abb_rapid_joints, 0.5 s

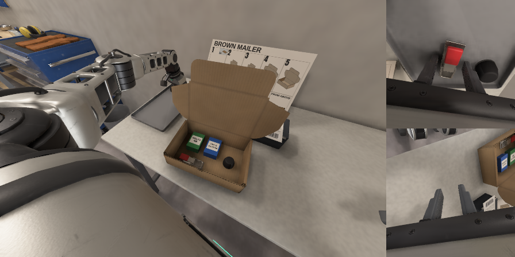R joints 66 80 -59 125 -67 79 -139, 330 -225 1011, -2 49 -87, -5 87 49, 30. L joints 78 46 -88 36 96 -67 -22, 589 488 869, 24 -4 -97, 17 98 0, 47. Torso joints 413. Base. Head 36 48. Camera 104 46 1285, 54 39 -74, 59 -81 0
T_ROB_R: MoveAbsJ [66.0,80.1,-58.7,125.4,-66.7,78.7,-139.4], vmax, fine, tool0;
T_ROB_R: g_MoveTo 30.1;
T_ROB_L: MoveAbsJ [78.4,46.4,-88.3,35.8,96.1,-66.6,-22.4], vmax, fine, tool0;
T_ROB_L: g_MoveTo 47.1;
Set_torso [413.3];
Set_base [0.0,0.0,0.0];
Set_head [36.0,47.9];

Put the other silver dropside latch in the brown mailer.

T_ROB_R: MoveAbsJ [66.0,80.2,-58.7,125.5,-66.7,78.7,-139.5], vmax, fine, tool0;
T_ROB_L: MoveAbsJ [79.4,47.5,-88.2,37.7,95.6,-67.5,-21.4], vmax, fine, tool0;
T_ROB_L: g_MoveTo 0.0;
Set_head [36.1,47.9];
